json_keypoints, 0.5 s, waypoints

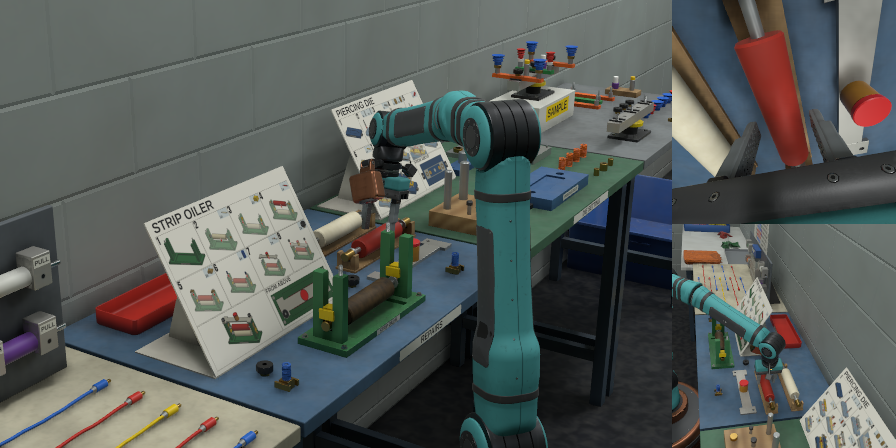R 438 -453 883, 6 20 -98, -96 26 0, 56. Base. Camera -169 1783 1724, 28 -90 -34, -95 -30 0
{"arm": {"points": [430.8, -477.1, 1000.4, 474.6, -462.7, 883.3, 401.1, -442.6, 883.0]}, "base": [0.0, 0.0, 0.000]}

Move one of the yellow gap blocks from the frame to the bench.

{"arm": {"points": [339.9, -392.3, 1060.9, 397.2, -380.2, 951.5, 352.3, -335.7, 951.2]}}
